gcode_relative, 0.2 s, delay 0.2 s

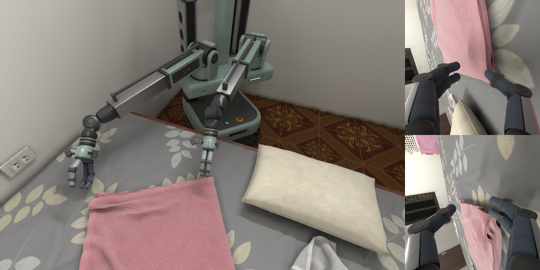R 529 -884 87, 81 -38 -44, -40 19 -90, 59, tips 0 -39 145, 12 38 147, -12 37 147. L 653 -414 69, 67 -43 -61, -52 32 -79, 43, tips 0 30 145, 12 -30 147, -12 -30 147. Camera 1068 -612 775, -63 28 -73, 39 92 1

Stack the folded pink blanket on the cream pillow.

T1 G91 G1 X0.0 Y0.0 Z-0.7 A0.0 B0.0 C0.0 S59.8
T2 G91 G1 X0.0 Y0.0 Z0.0 A0.0 B0.0 C0.0 S43.6
